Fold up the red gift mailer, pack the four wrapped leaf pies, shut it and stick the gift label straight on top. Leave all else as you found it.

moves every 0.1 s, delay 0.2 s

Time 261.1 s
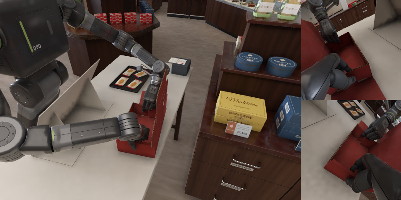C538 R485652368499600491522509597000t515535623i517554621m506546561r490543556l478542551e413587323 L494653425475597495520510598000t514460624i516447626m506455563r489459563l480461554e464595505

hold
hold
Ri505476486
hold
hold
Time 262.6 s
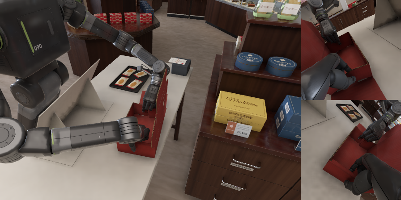C538 R485651368500600498522502598013t515526624i517564623m507545562r490542557l478541552e412587322 L494653425475597495520510597000t514460624i516447626m506455563r489459563l481461554e464595506

Ri499509500m500500505r500498504l500499504
Rt500501500i499505500m500500504r500499505
Ri500501500l500500502
Ri500499500
R499499501i500497500r500500501l501500501
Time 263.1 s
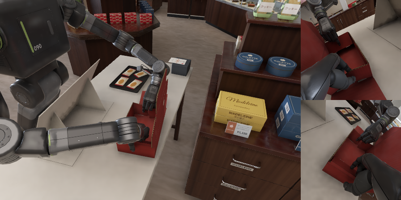C538 R485649368500600500522500598025t515523624i514581625m506544574r490540565l478539558e411587321 L494653425475597495520510597000t514460624i516447626m506455563r489459563l480461554e464595506

Ri500496500
Ri500495500
R499500500i501494500
Ri501494500
Ri501494500
Ri501494499
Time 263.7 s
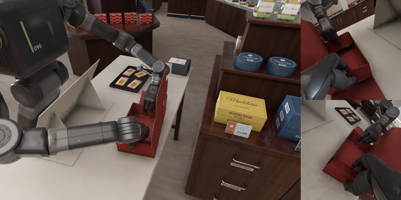C538 R485649369500600500522500598023t515523624i514578626m506544574r490540566l479539559e411587321 L494653425475597495520510597000t514460624i516447626m506455563r489459563l480461554e463595506

Ri501494499
Ri501494499
Ri500494500
hold
hold
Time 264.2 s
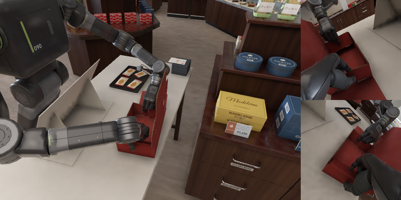C538 R485649369500600500522500598021t515523624i515575625m506544574r490540566l479539559e411587321 L494653425475597495520510597000t514460624i516447626m506455563r489459563l480461554e463595506

Ri501494499
Rt500503500i501496499
R499500499498500500500t500504500i500498499
R499501499497500500500i500499500
R499501499497500500500t500503500i500500501
R500501499497500501500t499503500i501500500
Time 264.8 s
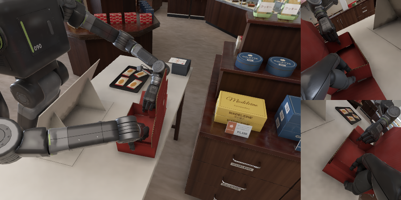C538 R484649368500600499522501598018t515526624i515575625m506544574r490540566l479539559e411587321 L494653425475597495520510597000t514460624i516447626m506455563r489459563l480461554e464595506

R500501500497500501500t499503500i500499500
R500501501497500501500t500503500
R499501501496500501500t500503500i500499500
R499501501496500500500t500503500
R500501501497500500500t500503500
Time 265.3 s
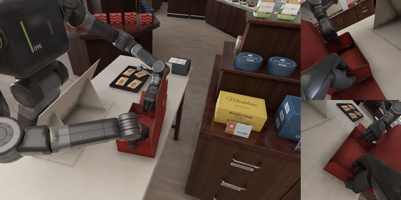C538 R484650368498600493522507597015t515530624i515576626m506544574r490540566l479539559e412586322 L494653425475597495520510597000t514460624i516447626m506455563r489459563l480461554e463595506

R500500501497500501500t500502499i500495499
R500500501497500501500t501506498i501491499m500500499r500500499l500500499
R500500501497500501500t501507498i501490499m500500498r500500498l500500498
R500500501497500500500t501508498i501490499m500500497r500500497
R500500501497500500500t501510497i501491498l500500498
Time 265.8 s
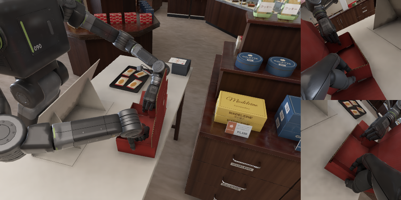C538 R484650368497599488522513597011t515533624i515573625m506544573r490540565l479539559e413585322 L494653425475597495520510597000t514460624i516447626m506455563r489459563l480461554e463595506

R500500501497500501500t501512496i500492498m500500498r500501498
R500500502497500501500t501512496i500492498
R500500502497500501500t501513496i500492498l501500499
R500500502497500500500t501514496i501492499m500500499r500500499
Rt501516495i501492498l500501499
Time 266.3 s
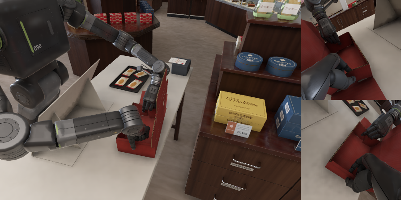C538 R484651368496598482522519596004t515536623i515566624m506544570r490541562l478539557e415584323 L494653425475597495520510597000t514460624i516447626m506455563r489459563l480461554e463595506

Rt502517494i502491498m500500499
Rt502518493i502489497m500500499
Rt502519493i502488497r500501499
Rt502520492i501488496m500499499l501500499
Rt502521492i501487496
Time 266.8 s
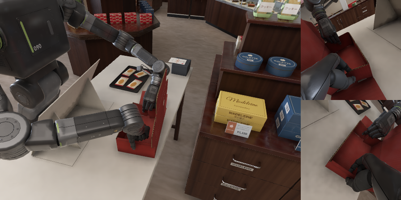C538 R484651368496598480522521595002t516537623i516564624m506545569r490541561l478540555e415584323 L494653425475597495520510598000t514460624i516447626m506455563r489459563l480461554e463595506

Rt502522491i502491499r500500499
Ri504483493
hold
hold
R499500503i501484494
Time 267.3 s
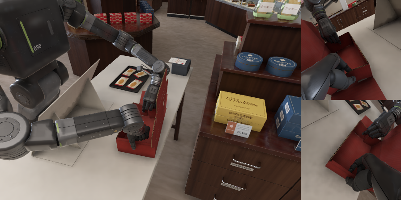C538 R484650367496598480522521595000t516538623i519562624m506544568r490541560l479540554e415584323 L494653425475597495520510598000t514460624i516447626m506455563r489459563l480461554e463595506

hold
Rt502522491i500485494
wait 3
R499503503
R499506503501500500500
R499509502502500500500
R499512501502499500500
R498515501502499501500i500487495
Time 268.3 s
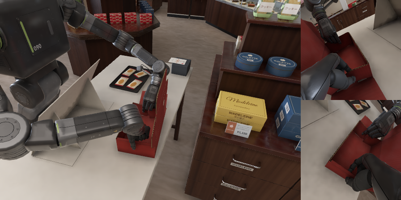C538 R485651368496598480523520595000t516537624i520561623m506544567r490541560l479540554e415584323 L494653425475597495520510598000t514460624i516447626m506455563r489459563l480461554e463595506

R497517501502500501500i500487495
R497519500502500501500
R497520498502500501500
R497519498
hold
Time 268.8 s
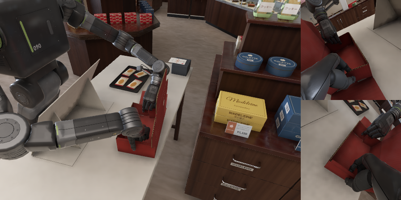C538 R485652368497599483522517596000t516535624i519555621m506545562r490541560l479540554e415586324 L494653425475597495520510598000t514460624i516447626m506455563r489459563l480461554e464595506

hold
hold
hold
hold
Rt500509497i499507503m500500501
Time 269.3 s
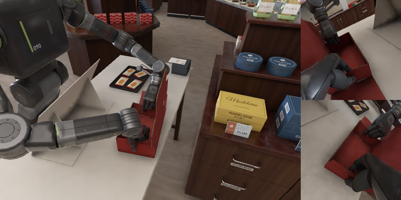C538 R485653368498599483522517596000t516534624i519552620m506545561r490541560l479540554e415586324 L494653425475597495520510598000t513460624i516447626m506455563r489459563l480461554e464595506

Rt499486499i499509500
R497516497502500502500t498480498i498508500m500500502
Rt499485498i498508499
Rt500495500i499509499m500500501
Rt501506501i500508500
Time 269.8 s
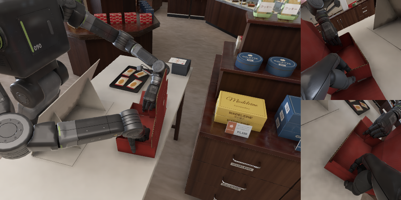C538 R485656369497599484521517596016t515522624i518560621m506546561r490542559l479540554e415587325 L494653425475597495520510598000t514460624i516447626m506455563r489459563l480461554e463595506

Rt501509501i501503501
R498503495t500508501i501499502
hold
Ri500498500
Rt500502500
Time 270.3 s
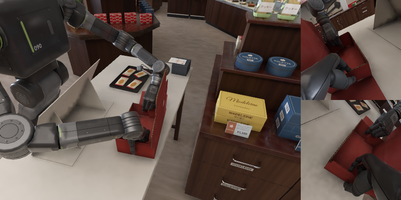C538 R485656369497599484521516596019t515524624i518569622m506546562r490542559l479540554e415587325 L494653425475597495520510597000t514460624i516447626m506455563r489459563l480461554e464595506

Rt501503500
hold
Rt501504499
R498500498t502505498
R499496501t502506497
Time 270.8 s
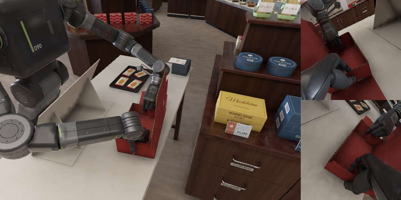C538 R485656369497599484521516596016t515526625i518567622m506546562r490542559l479540554e415587325 L494653425475597495520510597000t514460624i516447626m506455563r489459563l480461554e463595506

R499491501503501500500
R499486501504500499500t500500501
R499485499504500499500i501499501
R500485499504500499500t499500502i501498501
R499491497504501499500t500503501i501497500e496496494
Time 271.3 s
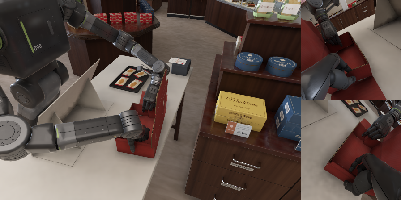C538 R484653369497599487521513597016t516525624i518567622m506546562r490542560l479540554e414587324 L494653424475597495520510597000t514460624i516447626m506455563r489459563l480461554e463595506

R499497496504501499500t500505500
R499500496t501506498i500497498
R499500498501500500500
hold
hold
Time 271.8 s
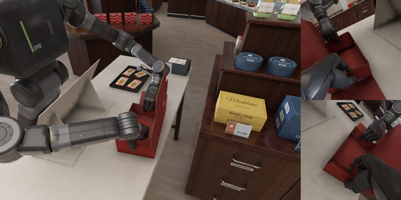C538 R484650368498600493522507597013t516528625i519567622m506546562r490542560l479540554e412586321 L494653425475597495520510597000t514460624i516447626m506455563r489459563l480461554e463595506

R499500500t499506499i497502503m500498512r500499506l500499505
Rt501523492i499486498m500498509r500499504l500499503
R500500501t503537483i502470489m500499504r499500500l500500499
R500500502t505539480i505466484m500500497
Rt505539479m500500497r500500497
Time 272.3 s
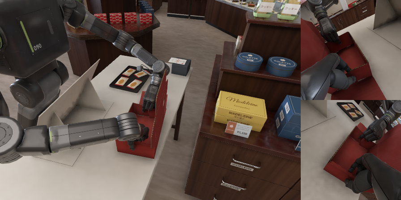C538 R484650367498600493523507597004t516534623i517562623m506544571r490541564l479539558e412586321 L494653425475597495520510597000t514460624i516447626m506455563r489459563l480461554e463595506

Rt505540478m500500497r500501497l501501498
R501500504i504475486m500500497l501501498
Rm500500497r500501497l500501498
R501501504i505474486m500500497l500500498
hold
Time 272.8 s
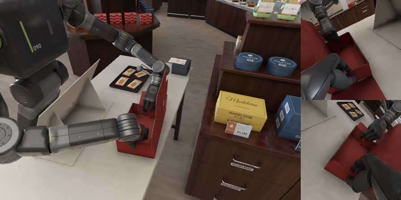C538 R484650367498600493523507597000t515537623i517557621m506545566r490542559l479541553e412586321 L494653424475597495520510598000t514460624i516447626m506455563r489459563l480461554e463595506

R500502504m500500498r500501498l500501499
R500503504
R501505503
R501507503501499500500
R501509503
R501511503501500500500
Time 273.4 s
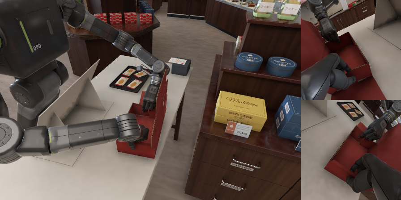C538 R484650367498600493523507597000t515537622i516557622m506545563r490543556l478542551e412586321 L494653424475597495520510598000t514460624i516447626m506455563r489459563l480461554e463595506

R501513503
R500515503
R500517502
R500518502
hold
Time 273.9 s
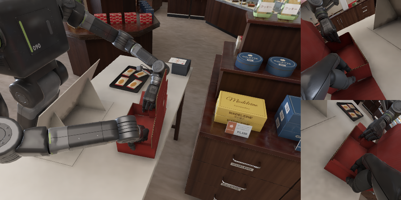C538 R484651367499600494523506597000t515537622i517556621m506545563r490543556l478542551e411587322 L494653425475597495520510598000t514460624i516447626m506455563r489459563l480461554e464595506

R500517502501499501500
hold
hold
R500516500506500500500
R500516499511500499500
